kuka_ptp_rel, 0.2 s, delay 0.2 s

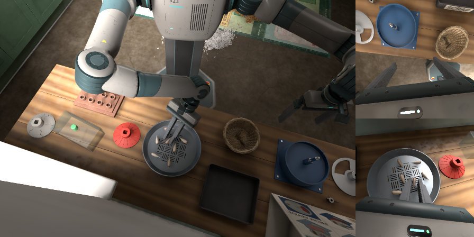R joints 98 7 -114 114 -113 98 -33, 574 -53 24, 48 -38 -79, -61 -79 0, 21. L joints 72 65 -50 110 91 -115 43, 521 433 158, 0 0 -100, 0 -100 0, 128. Torso joints 602. Base. Camera 847 -25 851, -40 1 -91, -4 100 2

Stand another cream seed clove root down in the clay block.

R: PTP_REL {A1 0.02, A2 -0.01, A3 -0.01, A4 -0.06, A5 0.01, A6 -0.03, A7 -0.06}
